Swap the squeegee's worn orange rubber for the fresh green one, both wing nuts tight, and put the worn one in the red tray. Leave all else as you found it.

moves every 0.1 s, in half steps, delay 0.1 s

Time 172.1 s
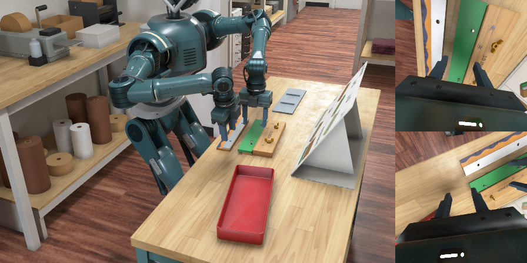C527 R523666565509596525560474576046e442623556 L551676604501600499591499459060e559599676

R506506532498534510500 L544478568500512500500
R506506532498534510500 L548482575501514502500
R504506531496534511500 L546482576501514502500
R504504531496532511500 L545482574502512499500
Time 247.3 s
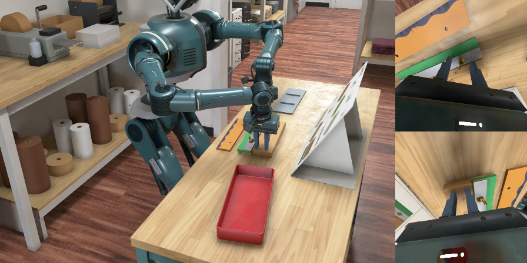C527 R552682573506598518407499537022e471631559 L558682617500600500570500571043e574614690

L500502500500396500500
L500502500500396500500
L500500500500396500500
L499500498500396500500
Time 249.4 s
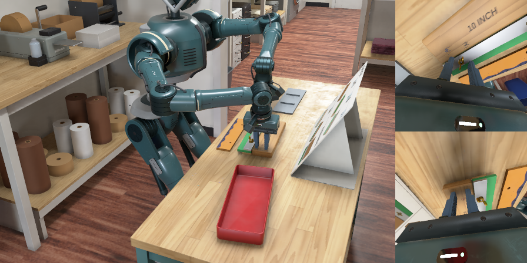C527 R552682573506598518407499537022e471631559 L554682619500600500407500463025e572607689

hold
hold
hold
hold
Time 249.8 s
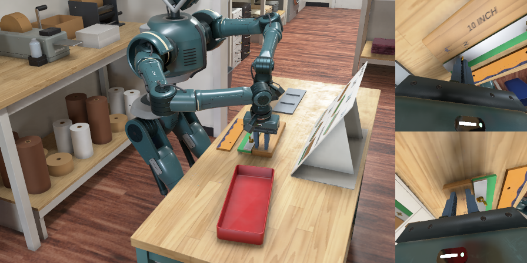C527 R552682573506598518407499537022e471631559 L554682619500600500407500463003e572607689

L501502497500524500500
L501502497500566500500
L501500497500594500500
L502500499500604500500
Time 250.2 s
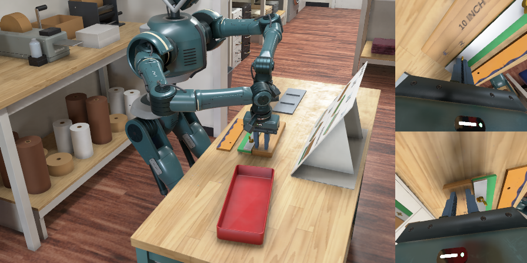C527 R552682573506598518407499537022e471631559 L555682619500600500400500503003e573609689

L502502499500604500500
L502502499500604500500
L502502499500604500500
L502502499500604500500
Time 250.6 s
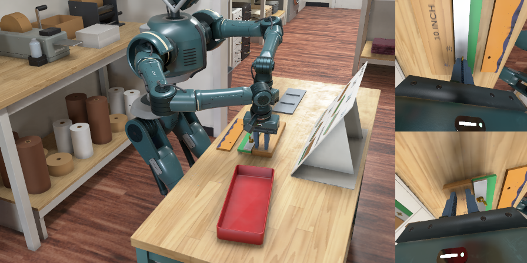C527 R552682573506598518407499537022e471631559 L557682620500600500432500573003e574611689

L502502499500604500500
L502502499500604500500
L502502499500604500500
L502502499500604500500
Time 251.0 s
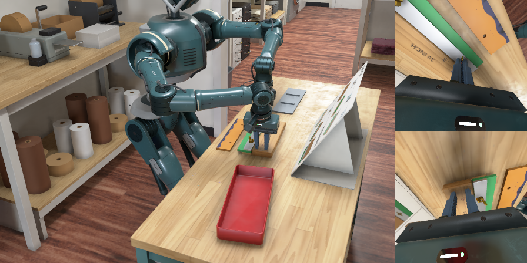C527 R552682573506598518407499537022e471631559 L558682619500600500513500599003e574614690

L502502499500604500500
L502502499500604500500e500500500
L502502499500604500500
L501502497499606498500
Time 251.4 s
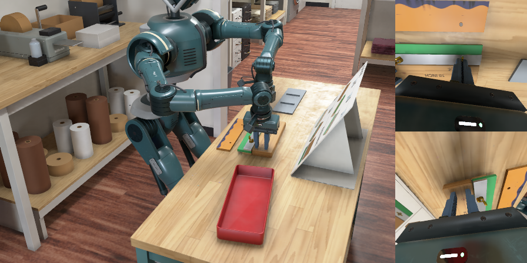C527 R552682573506598518407499537022e471631559 L558682617500600500573500569003e574614690

L501502497499582498500
L501502497500540500500
hold
hold
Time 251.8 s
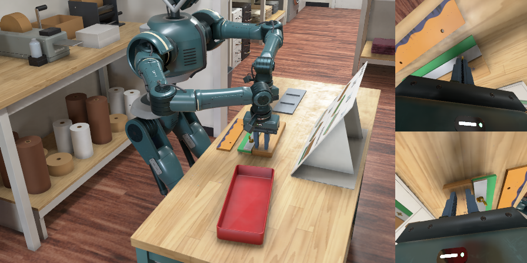C527 R552682573506598518407499537022e471631559 L558682616500600500593500537003e574615690

L501502497500498500540
hold
hold
hold
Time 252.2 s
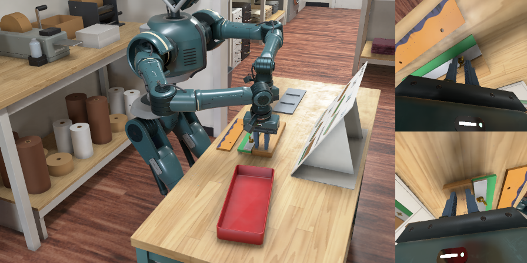C527 R552682573506598518407499537022e471631559 L558682616500600500593500537027e574615689

hold
hold
L500502500500494500500
L500502500500458500500
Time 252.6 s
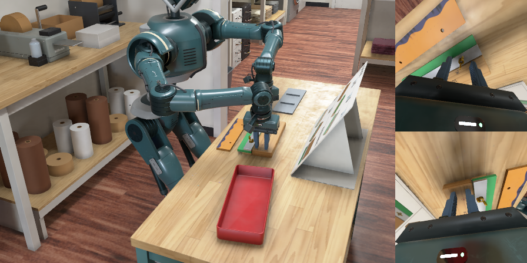C527 R552682573506598518407499537022e471631559 L558682616500600500590500543043e574615690

L500500500500418500500
L502500499500398500500
L502500499500396500500
L502500499500396500500
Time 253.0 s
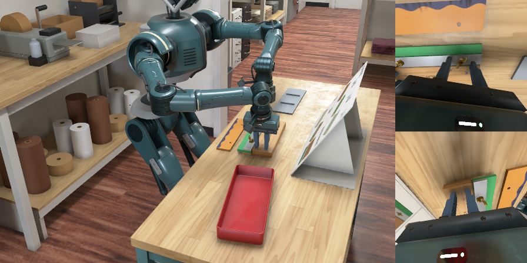C527 R552682573506598518407499537022e471631559 L559682618500600500537500593043e574614690

L500500500500396500500
L500500500500396500500e497484499
L500500500500396500500
L500500500500396500500
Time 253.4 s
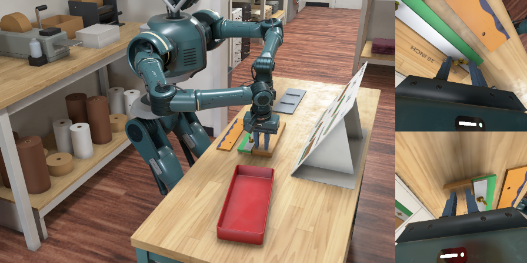C527 R552682573506598518407499537022e471631559 L558682620500600500470500595043e574612689

L500500500500396500500
L499500498500396500500
L499502498500396500500
L502500499500396500500
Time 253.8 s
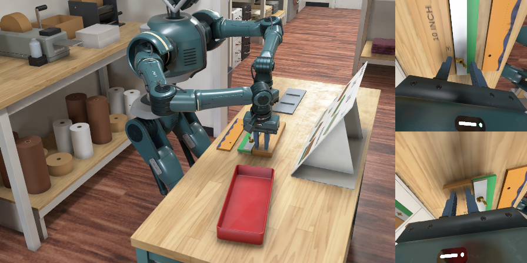C527 R552682573506598518407499537022e471631559 L556682620500600500411500546043e573610689

L502500499500396500500
L499500498500396500500
L499502498500402500500
L499502498500438500500
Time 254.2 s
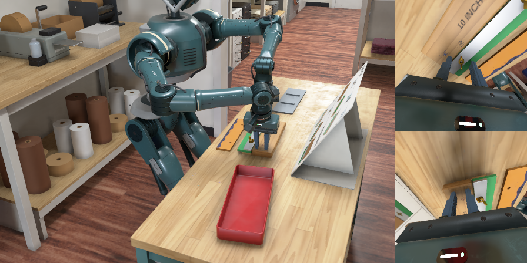C527 R552682573506598518407499537022e471631559 L554682619500600500406500466043e573609689

hold
hold
L502500499
L502500499500500500460
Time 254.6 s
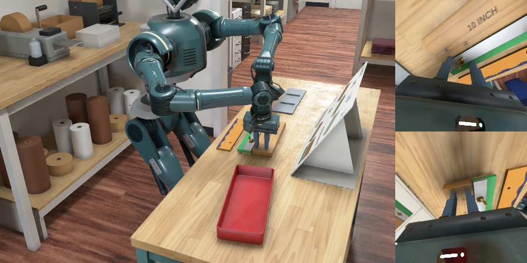C527 R552682573506598518407499537022e471631559 L554682619500600500407500463041e573608689

L502500499500500500460
L500500500500500500464
hold
hold
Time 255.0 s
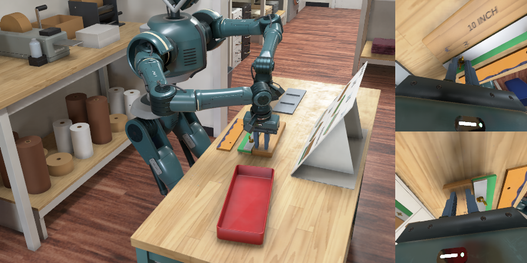C527 R552682573506598518407499537022e471631559 L554682619500600500407500463010e573608689

hold
L502502499500508500500
L500502500500544500500
L500502500500582500500
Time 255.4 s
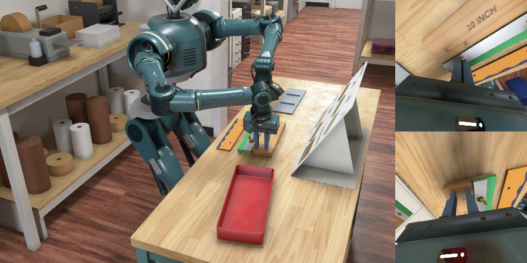C527 R552682573506598518407499537022e471631559 L554682619500600500401500484003e573609689

L500502500500600500500e503508501
L502502499500604500500
L502502499500606500500
L502502499500604500500
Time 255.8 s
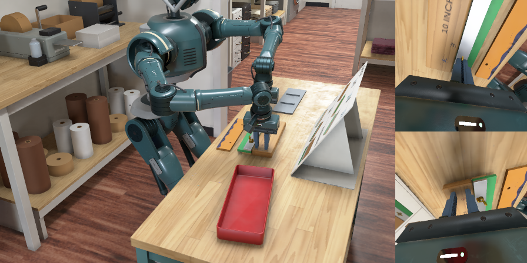C527 R552682573506598518407499537022e471631559 L556682620500600500419500559003e574611689

L502502499500604500500
L500502500500604500500
L500502500500604500500
L500502500500604500500
